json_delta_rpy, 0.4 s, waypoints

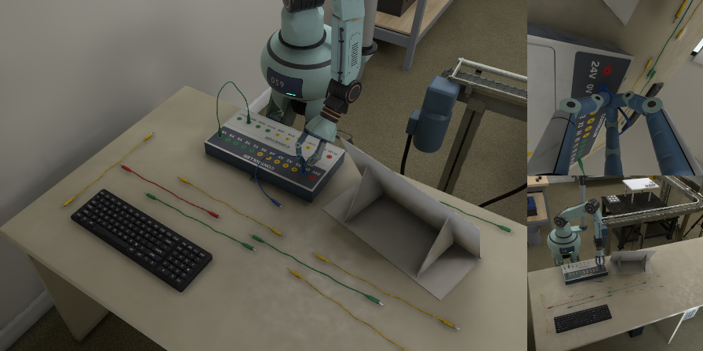R 374 255 98, 65 -12 -75, 74 -17 66, 6, tips 0 -18 147, 9 -2 141, -6 -2 141. Base. Camera 1336 759 1147, -58 -39 -71, -56 83 0

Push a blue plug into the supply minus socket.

{"arm": {"position": {"x": -1.0, "y": -0.3, "z": -9.9}, "rotation": {"roll": -0.3, "pitch": 0.5, "yaw": 0.1}, "grip": 0.08, "thumb": {"thumb_x": 0.0, "thumb_y": 1.2, "thumb_z": -0.1}, "index": {"index_x": -18.7, "index_y": -2.4, "index_z": -11.7}, "middle": {"middle_x": 18.8, "middle_y": -4.0, "middle_z": -13.2}}, "base": {"forward": -0.2, "left": 0.0, "turn_left": 0.0}}
